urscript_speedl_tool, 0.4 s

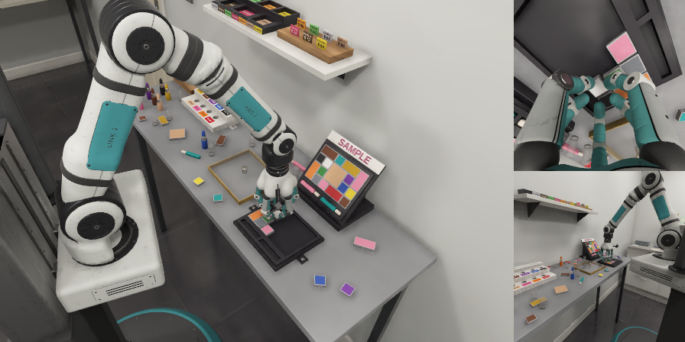R 59 791 718, 2 100 0, -58 1 81, 32, tips 0 -24 146, 22 -7 146, 14 19 146, -14 19 147, -23 -7 147. Base. Camera 826, 0 67 74, 100 0 0

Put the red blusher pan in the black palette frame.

speedl(in_tool([0.032, 0.000, -0.102, 0.00, 0.00, 0.00]), a=5)
rq_move(203)
set_thumb([0.000, 0.000, 0.000])
set_index([0.000, 0.000, 0.000])
set_middle([0.000, 0.000, 0.000])
set_ring([0.000, 0.000, 0.000])
set_little([0.000, 0.000, 0.000])
set_base([0.000, 0.000, 0.000])
